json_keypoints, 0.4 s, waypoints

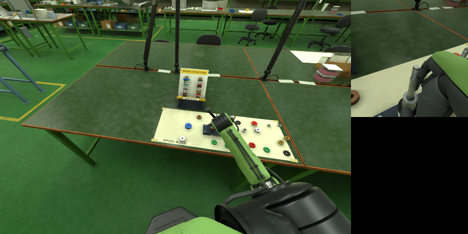R 509 -390 82, 42 11 -90, 26 -97 0, 18, tips 18 23 107, 18 69 108, 7 44 65, -10 41 58. Base. Head -18 48. Camera 125 -25 663, 64 -21 -74, -31 -95 0
{"arm": {"points": [458.7, -403.5, 189.5, 504.4, -371.6, 81.5, 514.1, -408.2, 81.5], "thumb": [17.5, 23.3, 107.4], "index": [17.6, 68.7, 108.2], "middle": [6.6, 43.6, 65.3], "ring": [-10.2, 41.3, 57.8]}, "base": [0.0, 0.0, 0.000], "head": [-0.316, 0.836]}

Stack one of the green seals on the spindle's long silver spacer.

{"arm": {"points": [439.2, -403.3, 206.0, 486.5, -370.9, 98.1, 495.0, -416.1, 98.1], "thumb": [16.4, 18.2, 106.3], "index": [16.5, 75.3, 107.2], "middle": [6.6, 43.7, 73.1], "ring": [-10.1, 40.3, 65.7]}, "head": [-0.314, 0.834]}
